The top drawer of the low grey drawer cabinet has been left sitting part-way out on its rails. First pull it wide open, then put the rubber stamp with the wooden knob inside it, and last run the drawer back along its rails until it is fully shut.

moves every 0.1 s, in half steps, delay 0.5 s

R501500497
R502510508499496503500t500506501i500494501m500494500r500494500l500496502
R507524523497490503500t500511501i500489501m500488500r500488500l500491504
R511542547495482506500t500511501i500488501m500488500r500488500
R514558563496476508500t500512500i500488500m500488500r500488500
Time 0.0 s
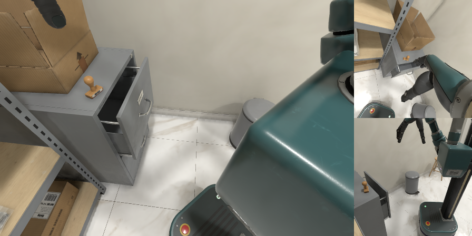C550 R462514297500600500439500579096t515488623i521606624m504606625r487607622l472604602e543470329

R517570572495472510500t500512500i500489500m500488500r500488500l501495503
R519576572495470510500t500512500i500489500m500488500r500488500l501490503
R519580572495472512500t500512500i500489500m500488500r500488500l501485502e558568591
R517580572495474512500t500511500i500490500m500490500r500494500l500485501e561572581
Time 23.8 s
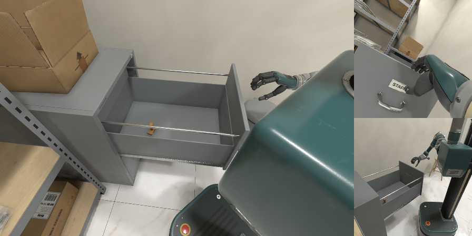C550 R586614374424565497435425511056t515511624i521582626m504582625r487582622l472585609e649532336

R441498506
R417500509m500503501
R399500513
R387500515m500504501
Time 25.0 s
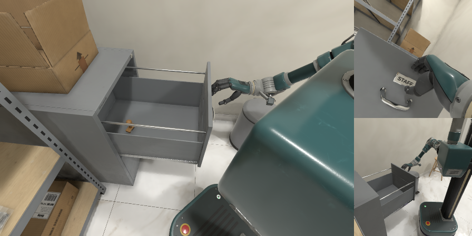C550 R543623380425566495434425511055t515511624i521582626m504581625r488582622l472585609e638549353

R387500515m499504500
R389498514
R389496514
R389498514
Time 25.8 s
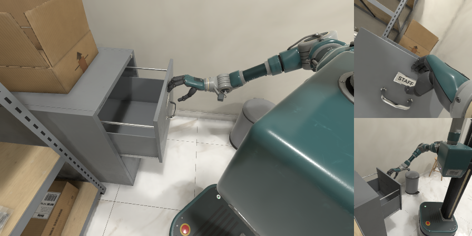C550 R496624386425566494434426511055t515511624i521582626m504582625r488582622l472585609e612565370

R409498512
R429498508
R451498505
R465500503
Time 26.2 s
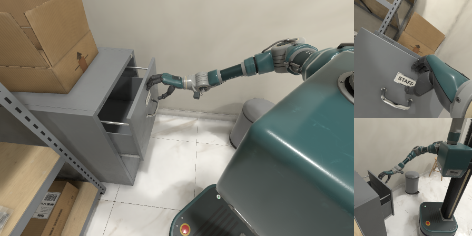C550 R472624389425566494434426511055t515511624i521582626m504582625r488582622l472584609e593571374

R471498503m500502500
R473498502
R477498501m500498499
R485500499
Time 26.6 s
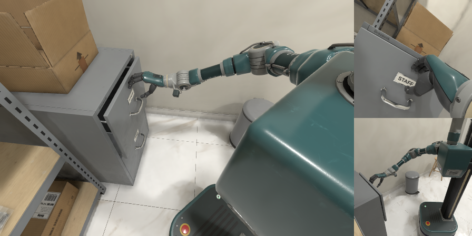C550 R453623391425566494434426511056t515511624i521582626m504583626r488582622l472585609e576574376

hold
R493504498m499504501
R491504497
R494504495m499505502r500502499
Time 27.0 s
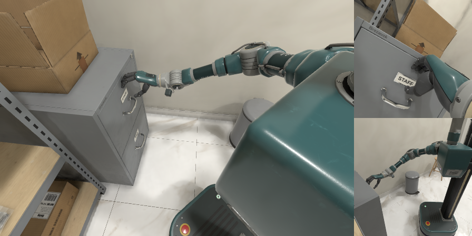C550 R446623392425566495434426511056t515511624i521582626m504583625r488582622l472585609e569574375

R511500494i500502500m499506502
R535494491m499506502e533484506
R565486488e565478507
R588482487m500499499r500499501
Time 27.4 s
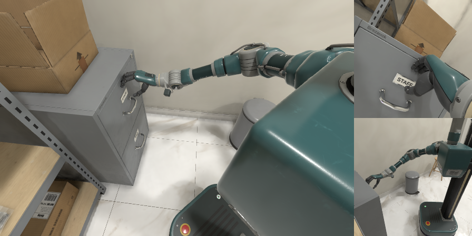C550 R446623393424565495435425511054t515511624i521581625m505579624r488581622l472584609e568575375

R593484488500500500500i500499500m500497499
R582486487
R562490489
R539492490
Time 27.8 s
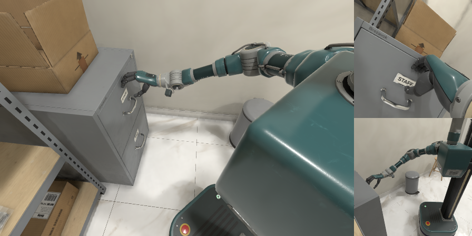C550 R448623392425565495434425511057t515511624i521582625m504584626r488583621l472585609e571574376

R517496493
R505498496
hold
hold
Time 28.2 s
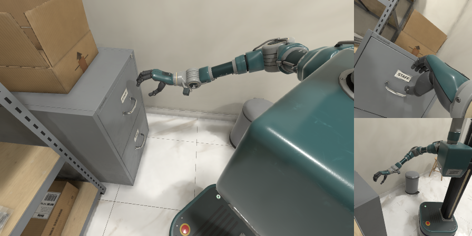C550 R467619390425566496434425511056t515511624i521582625m504582626r488582622l472585609e590570375

hold
hold
hold
hold
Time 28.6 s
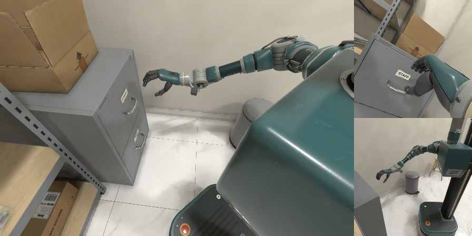C550 R472618389425566495434425511055t515511624i521582625m504582626r488582622l472585609e595569375

hold
hold
hold
hold
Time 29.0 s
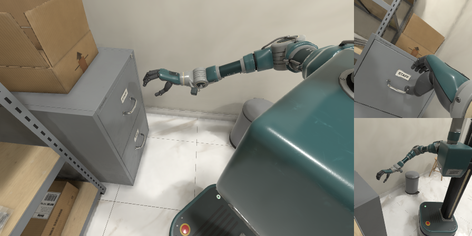C550 R472618389425566495434425511055t515511624i521582625m504582626r488582622l472585609e595569375

hold
hold
hold
hold
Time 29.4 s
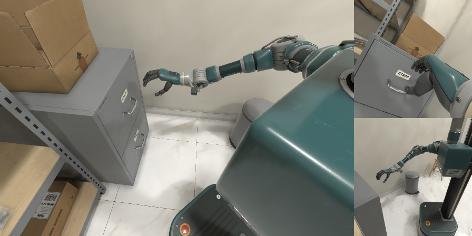C550 R472618389425566495434425511055t515511624i521582625m504582626r488582622l472585609e595569375

done
